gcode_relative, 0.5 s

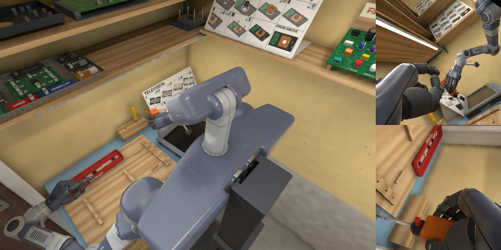R 528 -158 1013, 75 -16 -64, 21 98 0, 36, tips 15 21 124, 21 72 125, 3 72 126, -13 72 122, -28 85 110. L 430 303 1041, 2 -84 -55, -1 55 -84, 0, tips 32 -78 95, 29 -110 121, 6 -40 64, -10 -38 59, -22 -38 54. Base. Camera -154 294 1828, 49 -49 -72, -72 -70 -1

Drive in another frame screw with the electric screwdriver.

T1 G91 G1 X6.1 Y0.4 Z-4.6 A0.0 B0.0 C0.0 S20.7
T1 M100 (thumb) 1.0 0.0 1.0
T2 G91 G1 X0.3 Y0.1 Z-0.2
